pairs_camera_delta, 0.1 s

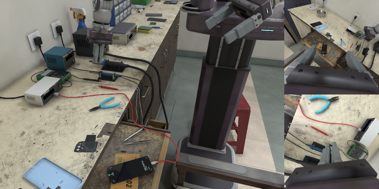R -191 -150 910, -19 89 43, -88 4 -48, 8. L 214 -180 589, -81 55 19, -24 -61 76, 94. Camera 1437, -1 -82 -58

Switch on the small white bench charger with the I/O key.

R: position x=-32 y=+33 z=-11 rotation rx=+4.6 ry=-0.1 rz=+7.8 grip=-8 | L: position x=+0 y=+0 z=+0 rotation rx=+0.0 ry=+0.0 rz=+0.1
